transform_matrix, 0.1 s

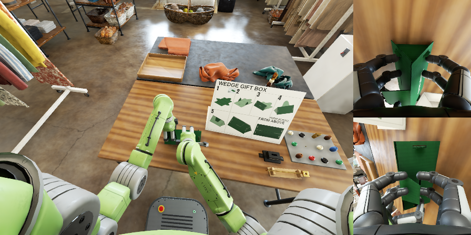R 454 -24 77, 67 1 -75, -75 -1 -67, 16, tips 19 -16 131, 18 16 130, -18 16 130, -18 -16 130. L 486 61 40, 1 -12 -99, 100 1 0, 48, tips 18 32 131, 18 -32 131, -18 -30 130, -18 29 130. Base. Camera 102 5 742, 58 4 -82, 7 -100 0
right matrix: 0.011 -0.746 0.666 0.454 -1.000 -0.009 0.006 -0.024 0.002 -0.666 -0.746 0.077; gripper: 0.016; thumb: 0.019 -0.016 0.131; index: 0.018 0.016 0.130; middle: -0.018 0.016 0.130; ring: -0.018 -0.016 0.130
left matrix: -0.011 1.000 0.006 0.486 0.993 0.012 -0.119 0.061 -0.119 0.004 -0.993 0.040; gripper: 0.048; thumb: 0.018 0.032 0.131; index: 0.018 -0.032 0.131; middle: -0.018 -0.030 0.130; ring: -0.018 0.029 0.130
base: 0.000 0.000 0.000

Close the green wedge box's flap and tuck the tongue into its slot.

right matrix: 0.009 -0.748 0.664 0.455 -1.000 -0.009 0.003 -0.024 0.003 -0.664 -0.748 0.075; index: 0.018 0.016 0.131; middle: -0.018 0.013 0.129; ring: -0.018 -0.018 0.133
left matrix: -0.010 1.000 -0.001 0.484 0.993 0.010 -0.118 0.062 -0.118 -0.002 -0.993 0.035; gripper: 0.033; thumb: 0.018 0.028 0.130; index: 0.018 -0.025 0.129; middle: -0.018 -0.024 0.129; ring: -0.018 0.023 0.128
